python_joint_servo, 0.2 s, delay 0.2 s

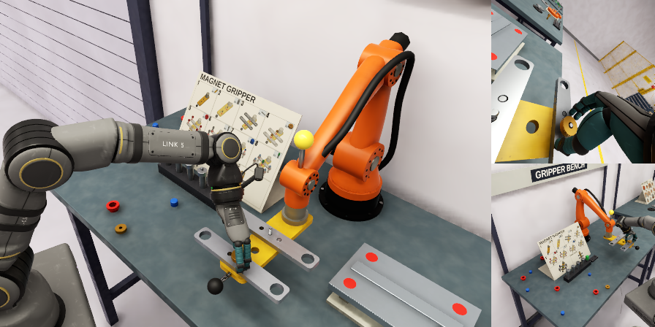R joints 19 23 16 90 -42 81 115, 468 -150 168, 0 0 -100, -30 -95 0, 44, tips 13 11 105, 17 68 105, 4 68 105. Torso joints 553. Base. Camera 204 -597 782, 42 68 -60, 86 -52 1
arm.servo_j([0.323, 0.401, 0.271, 1.573, -0.740, 1.422, 2.015])
arm.gripper.move(0.044)
arm.move_thumb(0.013, 0.011, 0.105)
arm.move_index(0.017, 0.068, 0.105)
arm.move_middle(0.004, 0.068, 0.105)
torso.move(0.553)
base.move(0.000, 0.000, 0.000)

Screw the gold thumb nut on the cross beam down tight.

arm.servo_j([0.491, 0.088, 0.299, 1.974, -0.730, 0.734, 1.250])
arm.gripper.move(0.045)
arm.move_middle(0.004, 0.069, 0.105)
